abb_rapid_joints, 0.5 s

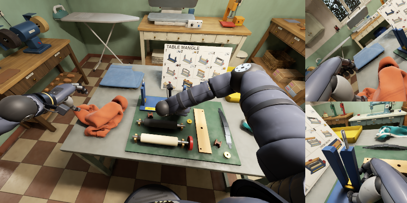R joints 86 26 -126 99 -131 101 30, 550 -266 57, 67 -23 -71, -32 -95 0, 23, tips 15 21 124, 15 74 125, 6 44 75, -10 41 66, -21 39 60. L joints 53 71 -58 126 42 -48 45, 536 235 208, 32 -11 -94, -89 31 -34, 66, tips 15 -6 125, 21 -87 125, 4 -87 125, -12 -88 122, -27 -88 109. Torso joints 705. Base. Camera 126 -13 613, 64 -12 -76, -18 -98 0
T_ROB_R: MoveAbsJ [86.2,26.1,-126.5,99.0,-131.4,100.9,29.8], vmax, fine, tool0;
T_ROB_R: g_MoveTo 23.3;
T_ROB_R: Set_thumb [15.3,20.5,124.1];
T_ROB_R: Set_index [15.2,73.8,125.3];
T_ROB_R: Set_middle [5.9,43.7,74.9];
T_ROB_R: Set_ring [-9.7,40.5,65.9];
T_ROB_R: Set_little [-21.1,38.9,59.6];
T_ROB_L: MoveAbsJ [52.6,70.9,-57.5,125.6,42.0,-47.6,45.3], vmax, fine, tool0;
T_ROB_L: g_MoveTo 65.9;
T_ROB_L: Set_thumb [15.2,-6.3,124.5];
T_ROB_L: Set_index [21.0,-87.2,125.4];
T_ROB_L: Set_middle [4.1,-87.3,125.3];
T_ROB_L: Set_ring [-12.4,-88.1,121.5];
T_ROB_L: Set_little [-27.0,-88.2,109.5];
Set_torso [704.8];
Set_base [0.0,0.0,0.0];

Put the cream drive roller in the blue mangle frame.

T_ROB_R: MoveAbsJ [88.9,28.9,-125.9,108.0,-129.6,104.8,31.4], vmax, fine, tool0;
T_ROB_R: g_MoveTo 23.6;
T_ROB_R: Set_thumb [15.4,20.3,124.1];
T_ROB_R: Set_index [14.3,74.3,125.9];
T_ROB_R: Set_middle [6.6,43.8,74.1];
T_ROB_R: Set_ring [-9.7,40.7,66.0];
T_ROB_R: Set_little [-20.7,38.7,59.8];
T_ROB_L: MoveAbsJ [52.1,65.8,-57.4,130.6,35.9,-55.8,51.1], vmax, fine, tool0;
T_ROB_L: g_MoveTo 66.2;
T_ROB_L: Set_thumb [15.3,-6.4,124.5];
T_ROB_L: Set_index [20.9,-87.4,125.4];
T_ROB_L: Set_middle [4.1,-87.4,125.2];
T_ROB_L: Set_ring [-12.4,-88.7,121.5];
T_ROB_L: Set_little [-27.5,-90.3,108.7];
